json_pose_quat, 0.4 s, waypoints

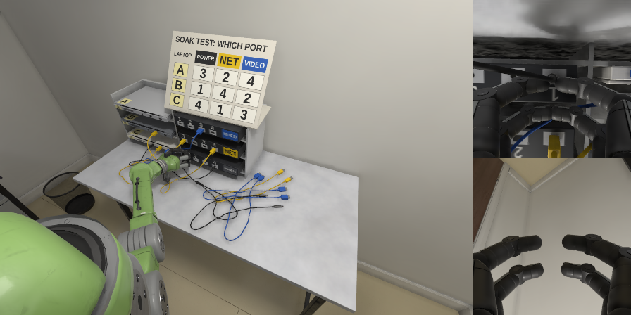R 510 -409 1103, 50 -36 -79, 57 82 0, 20, tips 18 -18 131, 18 18 130, -18 18 131, -18 -18 131. L 673 562 872, 95 -2 -32, 2 100 0, 5, tips 19 10 131, 18 -10 132, -18 -5 130, -18 5 130. Base. Head 25 41. Camera 110 37 1499, 68 31 -66, 42 -91 0
{"right": {"position": [0.510, -0.409, 1.103], "rotation": [0.310, 0.283, 0.902, -0.100], "gripper": 0.020, "thumb": [0.018, -0.018, 0.131], "index": [0.018, 0.018, 0.130], "middle": [-0.018, 0.018, 0.131], "ring": [-0.018, -0.018, 0.131]}, "left": {"position": [0.673, 0.562, 0.872], "rotation": [0.583, 0.009, 0.813, -0.005], "gripper": 0.005, "thumb": [0.019, 0.010, 0.131], "index": [0.018, -0.010, 0.132], "middle": [-0.018, -0.005, 0.130], "ring": [-0.018, 0.005, 0.130]}, "base": [0.000, 0.000, 0.000], "head": [0.433, 0.722]}

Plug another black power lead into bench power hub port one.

{"right": {"rotation": [0.310, 0.284, 0.902, -0.099], "gripper": 0.021, "index": [0.018, 0.019, 0.130], "ring": [-0.018, -0.019, 0.130]}, "left": {"position": [0.673, 0.560, 0.872], "rotation": [0.582, 0.008, 0.813, -0.006], "gripper": 0.018, "thumb": [0.019, 0.017, 0.130], "index": [0.018, -0.017, 0.130], "middle": [-0.018, -0.016, 0.131], "ring": [-0.018, 0.021, 0.131]}}
